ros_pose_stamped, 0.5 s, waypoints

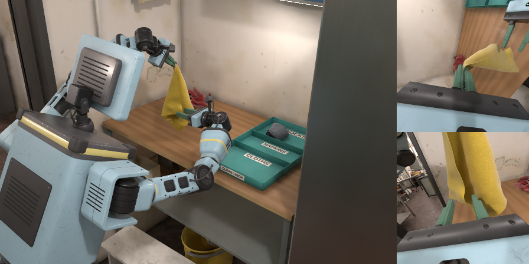R 654 44 169, -5 100 -7, 100 5 0, 41. L 673 115 371, 75 0 -66, -66 0 -75, 2. Base. Camera -555 -1113 969, 66 58 -47, 66 -75 0
right_pose: {position: {x: 0.6542, y: 0.0441, z: 0.1688}, orientation: {x: -0.506, y: -0.529, z: -0.470, w: 0.493}}
right_gripper: {position: 0.0412}
left_pose: {position: {x: 0.6732, y: 0.1154, z: 0.3708}, orientation: {x: -0.646, y: 0.644, z: -0.289, w: 0.291}}
left_gripper: {position: 0.0018}
base: {forward: 0.0000, left: 0.0000, turn_left: 0.000}

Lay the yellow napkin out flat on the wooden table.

right_pose: {position: {x: 0.6532, y: 0.0632, z: 0.1679}, orientation: {x: -0.507, y: -0.529, z: -0.469, w: 0.492}}
left_pose: {position: {x: 0.6732, y: 0.1155, z: 0.3708}, orientation: {x: -0.646, y: 0.644, z: -0.289, w: 0.291}}
left_gripper: {position: 0.0000}
base: {forward: 0.0000, left: -0.0001, turn_left: 0.000}
